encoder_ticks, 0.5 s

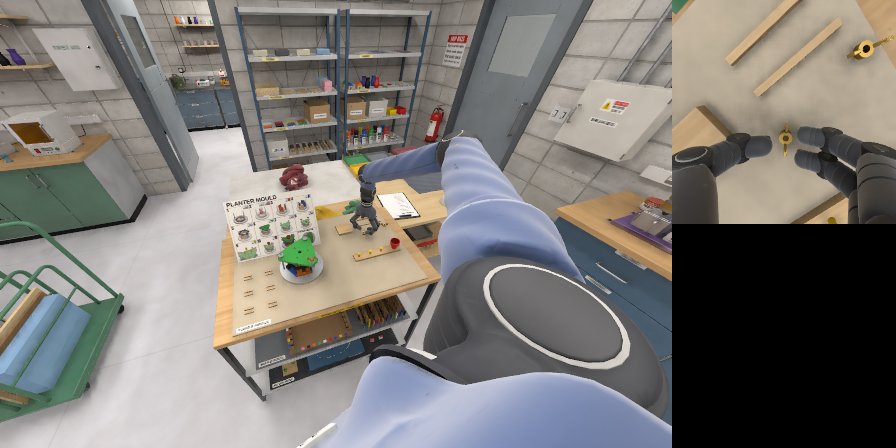R joints 86 64 -122 67 -56 11 -107, 710 -793 894, 0 0 -100, -92 -39 0, 26, tips 0 -25 159, 15 24 160, -15 24 160. Torso joints 913. Base. Camera 120 -67 1737, 57 -50 -65, -66 -75 0
3030,2777,661,2808,1408,2177,836,26,0,-25,159,15,24,160,-15,24,160,913,0,0,2048

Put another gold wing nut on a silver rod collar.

3003,2766,663,2792,1431,2182,833,27,0,-25,159,15,24,160,-15,24,160,913,0,0,2048
